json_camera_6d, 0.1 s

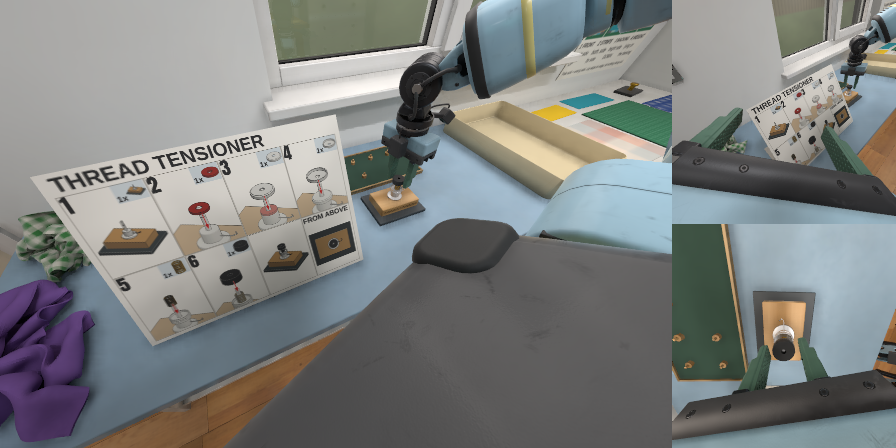R 155 -113 546, 1 65 76, 61 60 -52, 39. L -294 37 90, 17 -54 82, 88 46 12, 110. Base. Head -42 50. Camera 1202, 0 -64 -76
{"right": {"position": [0.155, -0.113, 0.546], "rotation": [0.794, -0.469, 0.387, 0.608, 0.602, -0.518], "gripper": 0.039}, "left": {"position": [-0.294, 0.037, 0.090], "rotation": [0.440, -0.704, -0.558, 0.881, 0.458, 0.116], "gripper": 0.110}, "base": [0.000, 0.000, 0.000], "head": [-0.734, 0.871]}

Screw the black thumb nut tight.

{"right": {"position": [0.155, -0.113, 0.546], "rotation": [0.435, -0.688, 0.581, 0.900, 0.323, -0.291], "gripper": 0.039}, "left": {"position": [-0.294, 0.037, 0.090], "rotation": [0.439, -0.704, -0.558, 0.881, 0.458, 0.116], "gripper": 0.110}, "base": [0.000, 0.000, 0.000], "head": [-0.732, 0.872]}
